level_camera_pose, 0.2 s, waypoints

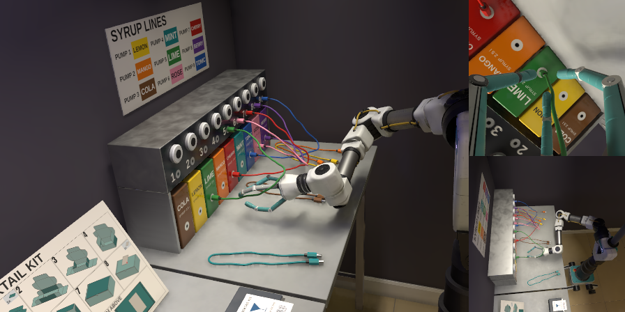R -36 725 1299, -86 34 39, -29 32 -90, 35, tips 0 -24 200, 21 12 199, -20 12 199. Base. Camera 1681, -4 41 91, 99 10 0
R491681575414534539471532410035t500500500i500500500m500500500 B500500500

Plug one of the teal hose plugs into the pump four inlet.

R493681574419544538474531409036t500499500i501500500m500501500
